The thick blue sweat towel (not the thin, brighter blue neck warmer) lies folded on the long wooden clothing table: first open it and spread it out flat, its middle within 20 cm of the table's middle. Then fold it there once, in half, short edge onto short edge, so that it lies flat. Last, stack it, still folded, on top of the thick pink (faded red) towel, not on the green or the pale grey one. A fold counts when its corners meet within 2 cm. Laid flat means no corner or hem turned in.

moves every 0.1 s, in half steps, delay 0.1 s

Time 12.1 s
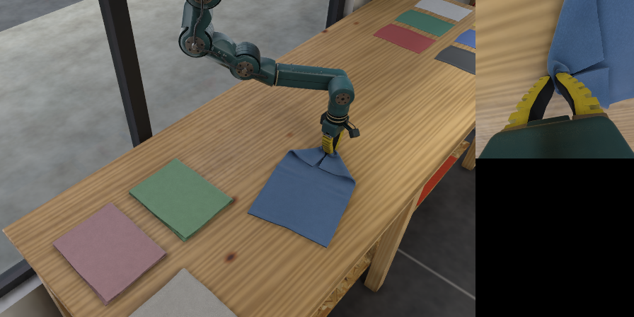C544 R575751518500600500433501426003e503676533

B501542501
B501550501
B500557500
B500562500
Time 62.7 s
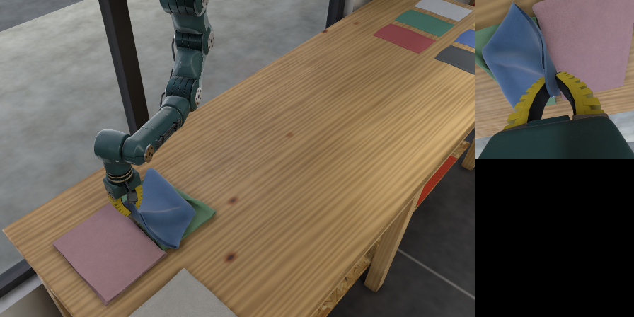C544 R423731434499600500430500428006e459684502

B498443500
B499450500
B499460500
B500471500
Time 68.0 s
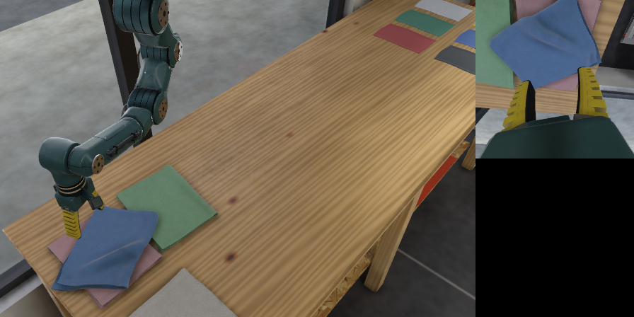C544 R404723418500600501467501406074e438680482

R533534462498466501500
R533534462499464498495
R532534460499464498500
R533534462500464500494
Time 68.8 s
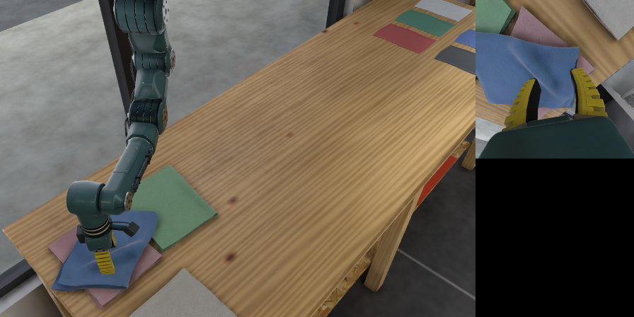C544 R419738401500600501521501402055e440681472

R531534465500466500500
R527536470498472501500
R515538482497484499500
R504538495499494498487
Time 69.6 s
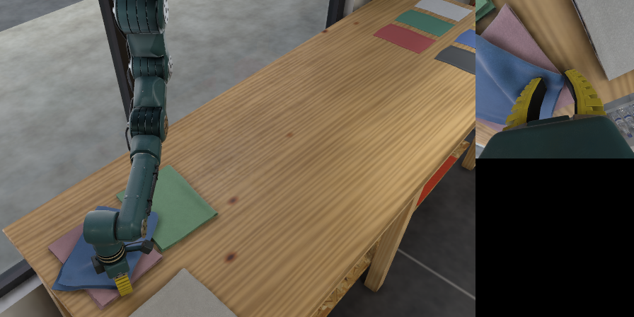C544 R425751393500600501547501412032e441681465

R493504511500500500490
R492504514500500500490
R492504514500500500491
R494502513500500500493
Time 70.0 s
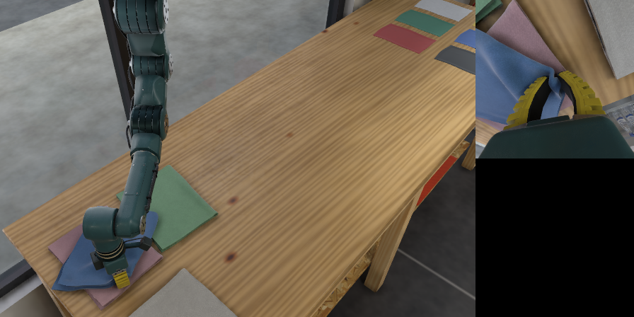C544 R424751395500600501547501412015e441682467

R496500509500500500495
R499496503
R506486490
R511480479
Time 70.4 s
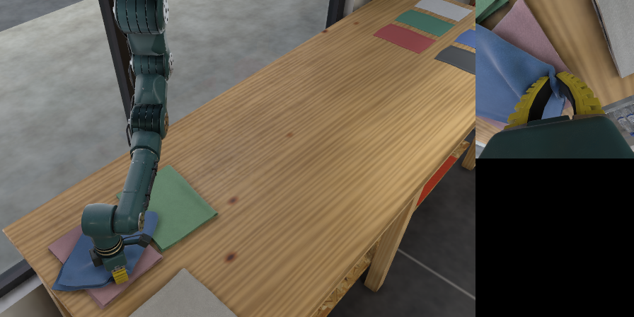C544 R423751397500600500547500412006e441683469

R512492477
R508512486500500500518
hold
R501500497499500498540
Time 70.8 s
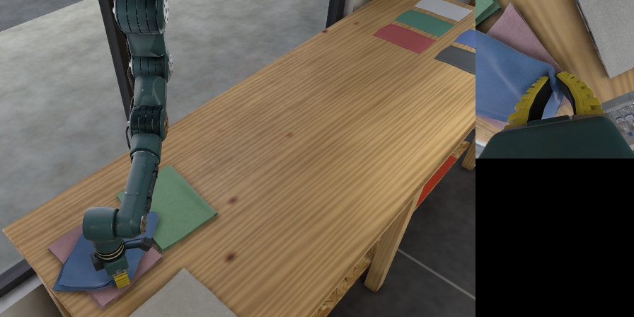C544 R425750394500600501547501412008e441681465

R500496500499500498532
R498494501500500500528
R500488500
R501478502
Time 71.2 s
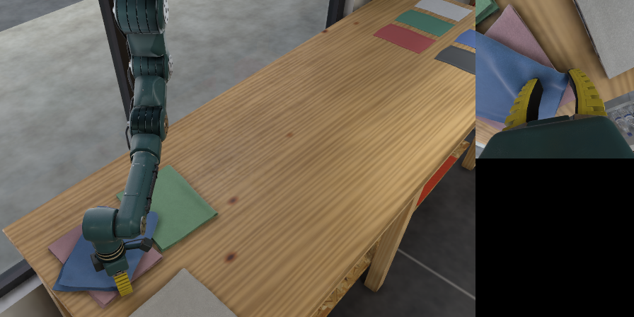C544 R425749393500600501547500412057e441681465

R507458512
R515444529500498500500
R528456551500494500500
R540480572502492499503
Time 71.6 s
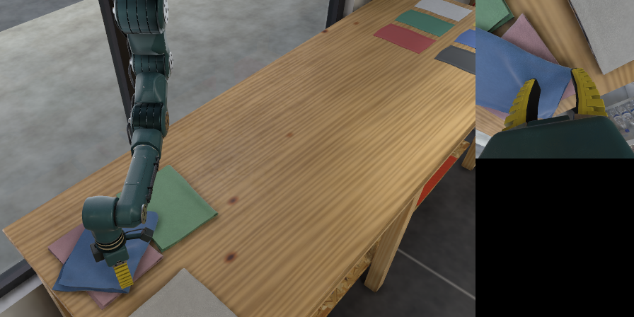C544 R427741396500600500547500412059e442681470

R546492585502492499500
R547492586502492499500
R548494588502492499500
R548494588502492499500
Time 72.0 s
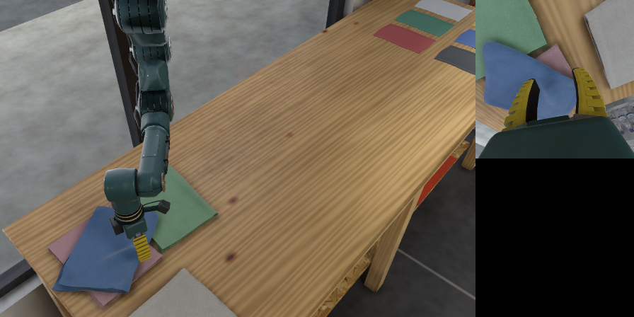C544 R436737413500600500552500415063e442683488

R548494588502492499500
R547494586502492499504
R548494588502492499500
R548494588502492499500
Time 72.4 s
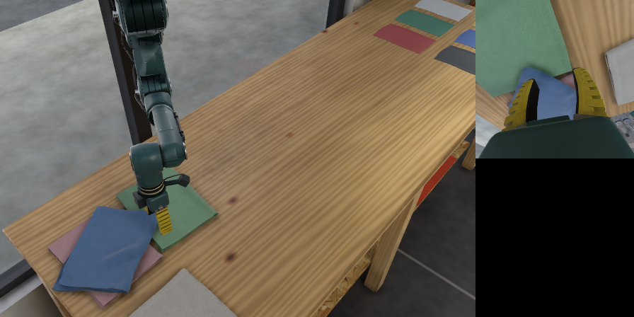C544 R446735432500600500557500418067e438681507

R548494588502492499500
R547494586502492499503
R547494586502492499500
R544494581501492497500
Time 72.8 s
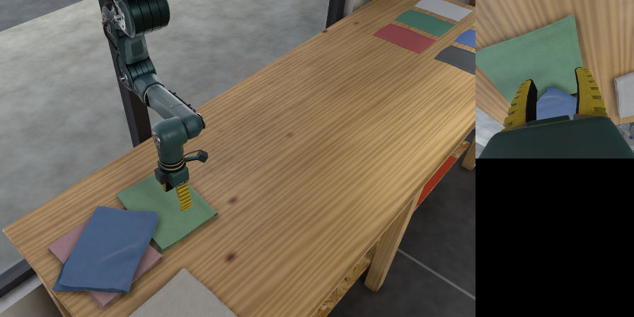C544 R457734451499600500562501422071e423676518

R526496552
R508500518503498498500
Re501536502
Re501536502
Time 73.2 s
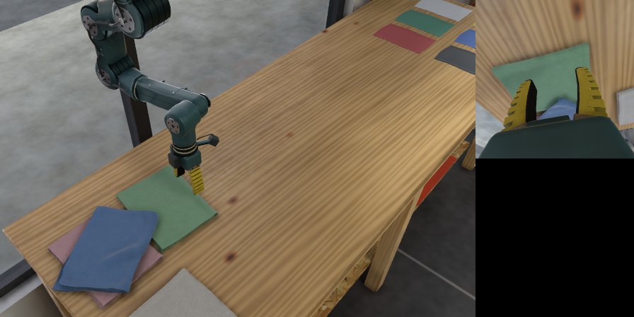C544 R463733462499600500565500424071e411673516

hold
R499506503
R489534509
R475566517
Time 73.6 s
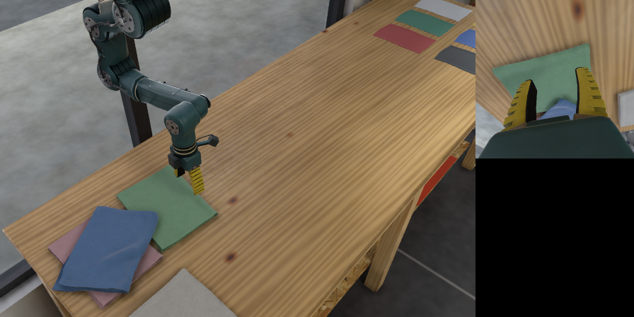C544 R463733463500600501565501424071e411674516

R473576521
R480568517497500499500
R490552506
R498536504
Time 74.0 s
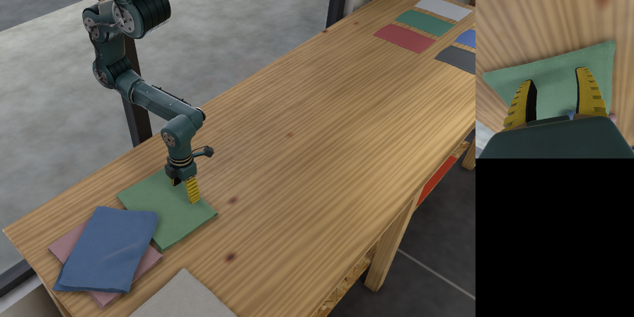C544 R458748466500600500565501424071e407674518

R514518512500496500500
R523506523500490500500
R529502529502488499497
R530502531502488499496
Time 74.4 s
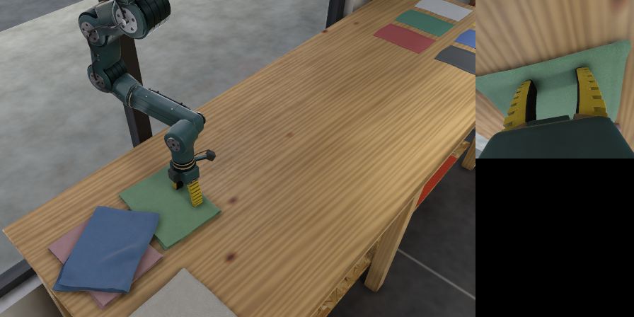C544 R460753469499600500568500427071e404675514

R532504530502488499500
R528502528502490499500
R518494519
R507486508
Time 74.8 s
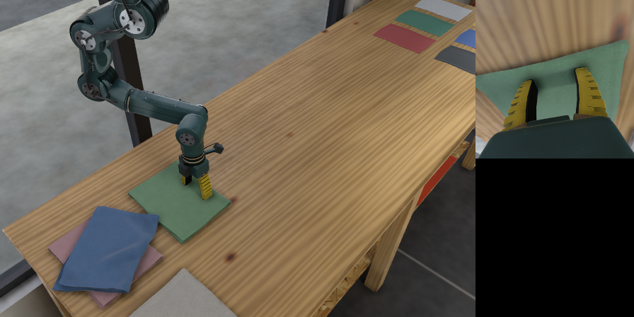C544 R467753475500600500574500432068e400675503

R503468501500502500500
R502452499500506500500
R500446500500508500503
R498450501500508500500
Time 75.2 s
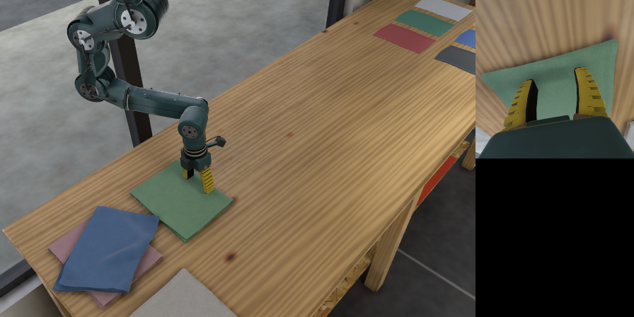C544 R468746476500600500573500431068e399673502

R500468500
hold
hold
Re501540502
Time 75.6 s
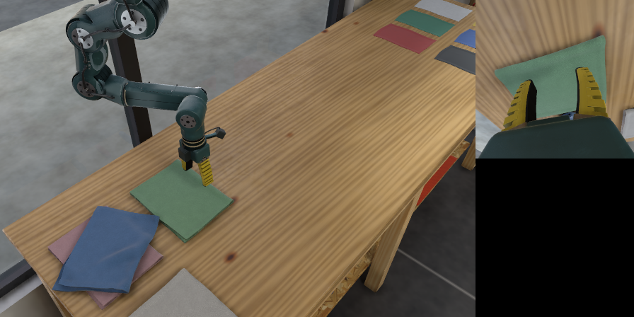C544 R467739476500600500570500429071e398672502

Re499540503
Re499540503
Re499540503
Re499540503
Re499540503
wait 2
R483482480500516500503
R465464460500532500507
R459458455500536500500
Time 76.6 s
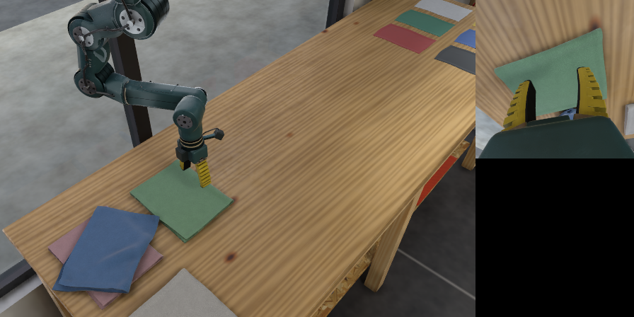C544 R465736473500600500564500423077e398672505

R460458452501536502504
R459458450501536502500
R457458451498536501504
R455460455499536503500
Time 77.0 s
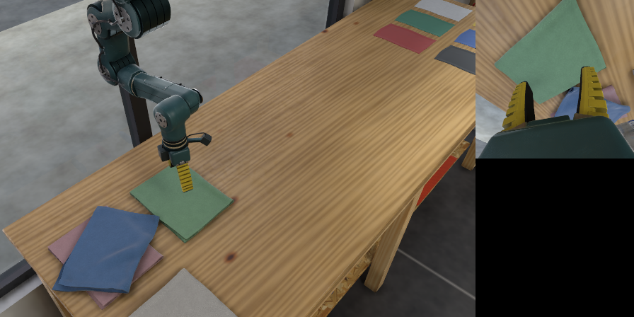C544 R456727462501600501541500409085e410674522

R455462455499536503504
R451464457499536503500
R446466460499538503500
R442468460499538503500
